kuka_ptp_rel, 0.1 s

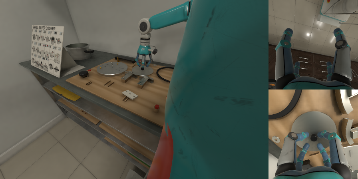R joints 10 81 -26 86 82 -73 -17, 354 -604 54, 0 0 -100, 94 34 0, 36, tips 0 -25 123, 24 0 123, 0 25 123, -25 0 123. L joints 62 82 -70 140 -97 79 -48, 299 298 161, 0 0 -100, -50 -87 0, 126, tips 0 73 123, 73 0 123, 0 -73 123, -73 0 123. Torso joints 509. Base. Head -60 38. Camera 119 -75 296, 39 -68 -62, -87 -50 0

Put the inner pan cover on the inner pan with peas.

R: PTP_REL {A1 0.28, A2 -0.33, A3 -0.19, A4 -0.25, A5 -0.25, A6 -0.04, A7 0.00}
R: GRIP(36.5)
